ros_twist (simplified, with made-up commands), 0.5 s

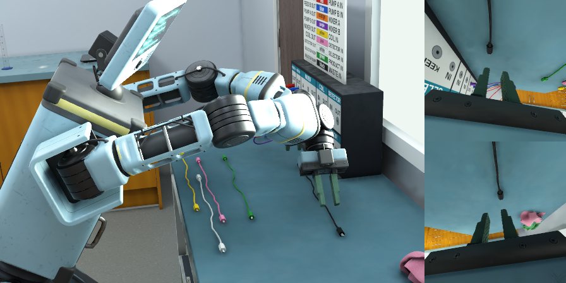R 629 -248 935, -4 -65 -76, 100 -5 -1, 24. L 649 150 938, 9 64 -77, -99 15 1, 24. Base. Camera 211 -1526 1540, 11 94 -32, 99 -14 -6

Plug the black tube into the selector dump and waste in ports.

right_twist: {linear: {x: 0.024, y: -0.017, z: 0.001}, angular: {x: 0.00, y: 0.01, z: -0.01}}
right_gripper: {position: 0.024}
left_twist: {linear: {x: 0.029, y: -0.023, z: 0.003}, angular: {x: -0.01, y: -0.01, z: -0.02}}
left_gripper: {position: 0.024}
cmd_vel: {linear: {x: 0.000, y: 0.000}, angular: {z: 0.000}}
